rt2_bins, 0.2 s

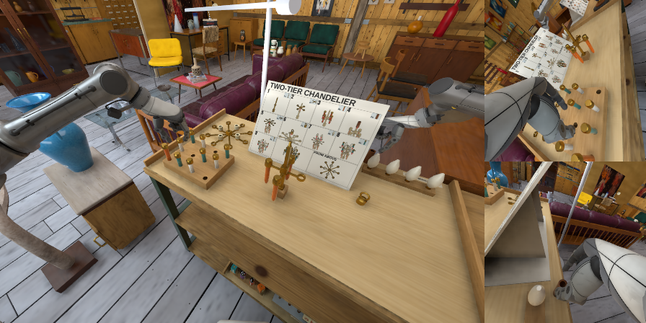R 728 -486 897, -13 23 -96, 87 50 0, 23, tips 14 23 134, 17 78 136, 6 47 80, -11 43 71. L 644 248 968, 13 2 -99, -21 98 0, 21, tips 14 -24 134, 17 -78 136, 7 -46 80, -11 -43 72. Base. Camera 139 3 1333, 74 3 -68, 4 -100 0

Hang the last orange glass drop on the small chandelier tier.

0 128 128 128 128 128 128 199 128 128 128 128 128 128 128 128 128 128 128 128 139 159 121 129 127 132 202 128 128 128 128 128 128 128 128 128 128 128 128 128 128 128
